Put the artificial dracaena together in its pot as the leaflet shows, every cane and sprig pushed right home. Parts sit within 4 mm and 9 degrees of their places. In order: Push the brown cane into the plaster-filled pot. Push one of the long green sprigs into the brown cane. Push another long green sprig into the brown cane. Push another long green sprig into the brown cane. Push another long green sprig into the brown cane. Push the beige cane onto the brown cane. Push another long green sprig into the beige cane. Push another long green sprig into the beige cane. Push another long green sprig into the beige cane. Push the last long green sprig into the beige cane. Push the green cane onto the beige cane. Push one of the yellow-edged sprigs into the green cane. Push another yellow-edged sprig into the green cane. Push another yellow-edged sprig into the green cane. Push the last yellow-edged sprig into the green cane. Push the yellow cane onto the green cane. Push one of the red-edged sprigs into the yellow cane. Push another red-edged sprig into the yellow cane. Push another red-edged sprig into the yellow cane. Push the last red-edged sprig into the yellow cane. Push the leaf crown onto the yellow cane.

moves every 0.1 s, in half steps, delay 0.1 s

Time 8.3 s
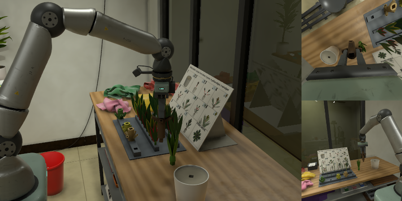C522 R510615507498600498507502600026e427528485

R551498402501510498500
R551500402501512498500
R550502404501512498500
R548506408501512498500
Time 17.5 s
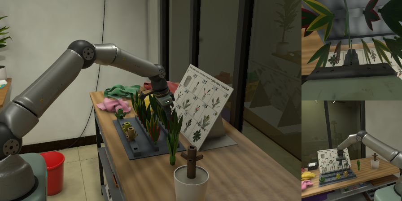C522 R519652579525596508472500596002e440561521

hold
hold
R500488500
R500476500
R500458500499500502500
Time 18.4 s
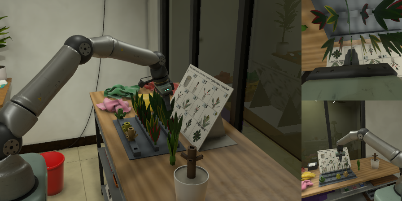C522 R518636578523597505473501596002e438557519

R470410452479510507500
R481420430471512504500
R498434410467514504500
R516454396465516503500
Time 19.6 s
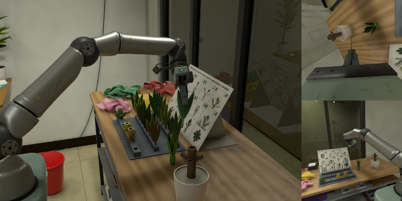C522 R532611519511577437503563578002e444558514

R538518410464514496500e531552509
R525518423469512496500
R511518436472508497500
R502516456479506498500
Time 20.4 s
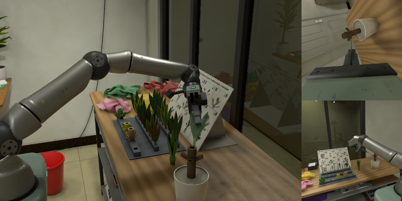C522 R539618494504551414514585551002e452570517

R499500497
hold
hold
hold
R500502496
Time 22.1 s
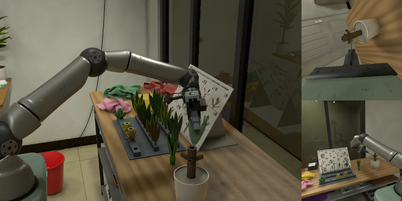C522 R537621488504551414514585551002e450567516

hold
hold
R500502500502500501524
R499500502
R500498500501500498500
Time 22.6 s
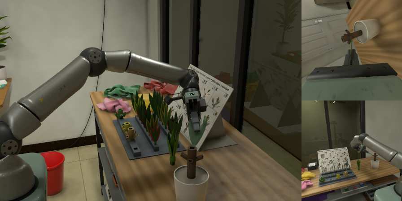C522 R537621488504551414514585551013e450567516

hold
hold
hold
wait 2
R499494511
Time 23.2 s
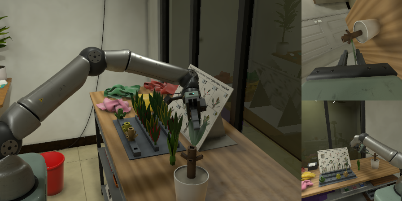C522 R537621488504552415514584552026e450567516

R499488524
R497478541
R498468553
R498462564
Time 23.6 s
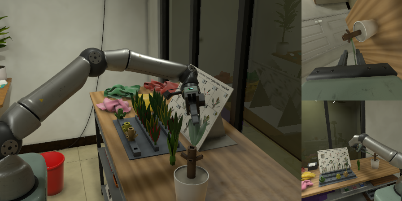C522 R537617494504552415514584552026e450568517

R498462568
R492472570506498505500
R487484572516496508500
R476502575523494512500
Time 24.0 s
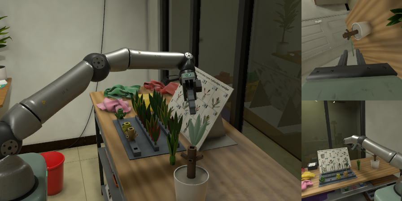C522 R535610510504555417511583555026e451572518

R465522581530492515494
R458534584532492516500
R454536584535492515500
R451538590535492515500
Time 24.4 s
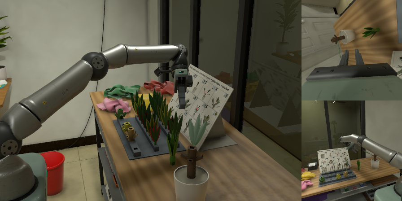C522 R527615528502573431499569573020e450572519

R448536591534494517500
R449536593534494517500
R449532593534494517500
R448528591534494517500
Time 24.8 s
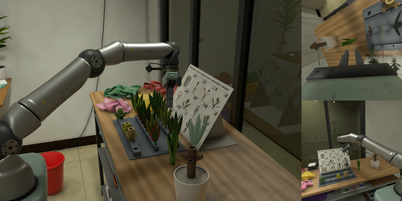C522 R516623548495588452488547587020e447569521

R454528584534494517500
R457524577534492517500
R463522566533492519500
R472520551530494517500
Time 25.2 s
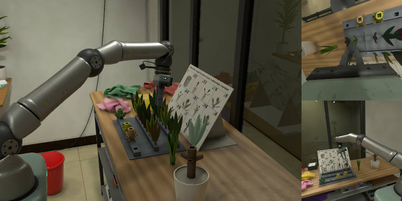C522 R505628566485596475478522595020e446569521

R480518537529494514500
R487512522522494511500
R493508510513496506500
hold
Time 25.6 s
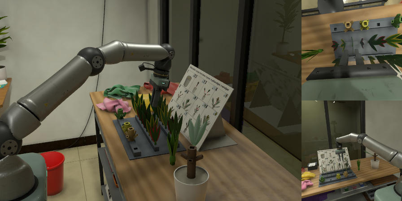C522 R501632573476597491472502596020e447567519

R500500500502500501500
R502500501502500501500
hold
R500502500
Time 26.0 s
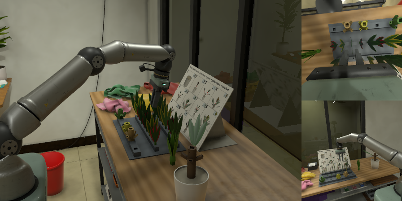C522 R501632574475597493472500596020e448567518

R496510498
R494520499
R488540496
R484558496
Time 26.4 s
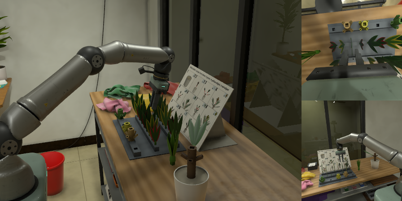C522 R500635573475597493472500596020e447566518

R482566496
R485562495e490502511
R488546496
R492528498
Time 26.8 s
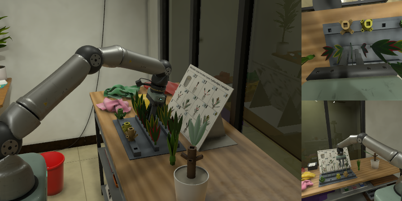C522 R496649572475597493472500596020e446566520

R496512498
hold
R500500500
R500500500500500500480
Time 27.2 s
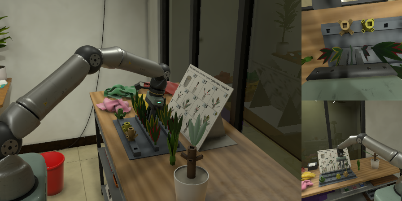C522 R496651572475597493472500596020e445566520

hold
hold
hold
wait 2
R502490501
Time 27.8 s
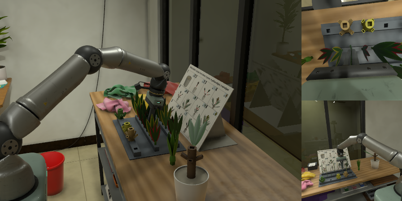C522 R496651572475597493472500596002e445566520

R500478500
R500464500
R496452498500498500500
R480446490497492496500
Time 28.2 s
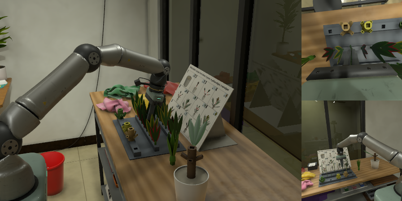C522 R496646572475597493472500596002e445565520

R462448481494486495500
R449452464491480491500
R445458444486474488500
R450462426483472485500
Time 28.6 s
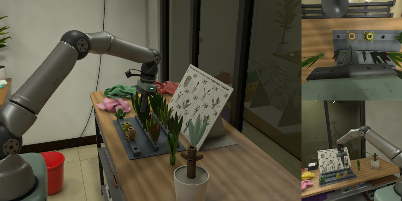C522 R487635566482597485460506592002e436552517

R461468416481474484500
R473472406482474482500
R482474402482474482500
R491476397481476479500
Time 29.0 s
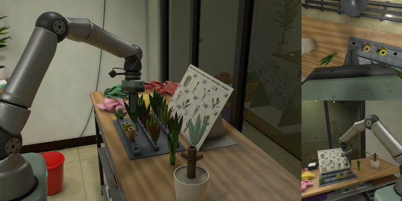C522 R479628547499596471445524580002e422536508

R499476394481478479500
R508478394481478479500
R515480394481478479500
R519480393482478478500
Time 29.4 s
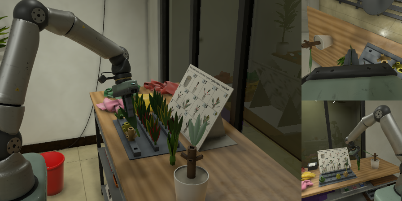C522 R480623523520590460437543565002e411526496

R523478395482480478500
R529480396482480478500
R535482397482480478500
R538484401482480478500
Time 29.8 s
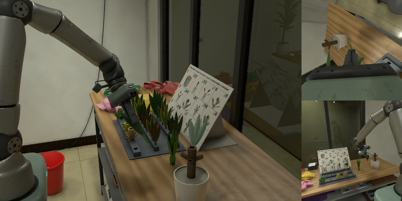C522 R485619500541579454436561548002e405520483

R542486407483480476500
R544488415481478475500
R545490426480478477500
R542496447483482480500
